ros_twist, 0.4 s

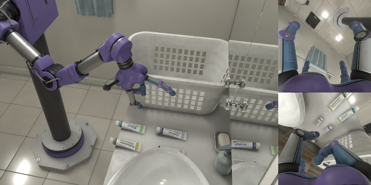R 745 -408 1115, 32 1 -95, -2 100 0, 56, tips 0 -37 179, -26 0 113, 0 38 179, -140 0 161. L 328 364 1307, 0 0 -100, 0 -100 0, 195, tips 0 110 179, 110 0 179, 0 -110 179, -110 0 179. Camera 931 -1228 1968, -17 70 -70, 97 23 0

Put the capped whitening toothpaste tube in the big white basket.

right_twist: {linear: {x: 0.072, y: 0.054, z: -0.205}, angular: {x: -0.01, y: 0.09, z: 0.00}}
right_gripper: {position: 0.055}
right_thumb: {thumb_x: 0.000, thumb_y: 0.000, thumb_z: 0.000}
right_index: {index_x: 0.000, index_y: 0.000, index_z: 0.000}
right_middle: {middle_x: 0.000, middle_y: 0.000, middle_z: 0.000}
right_ring: {ring_x: 0.000, ring_y: 0.000, ring_z: 0.000}
left_twist: {linear: {x: 0.000, y: 0.000, z: 0.000}, angular: {x: 0.00, y: 0.00, z: 0.00}}
left_gripper: {position: 0.195}
left_thumb: {thumb_x: 0.000, thumb_y: 0.000, thumb_z: 0.000}
left_index: {index_x: 0.000, index_y: 0.000, index_z: 0.000}
left_middle: {middle_x: 0.000, middle_y: 0.000, middle_z: 0.000}
left_ring: {ring_x: 0.000, ring_y: 0.000, ring_z: 0.000}
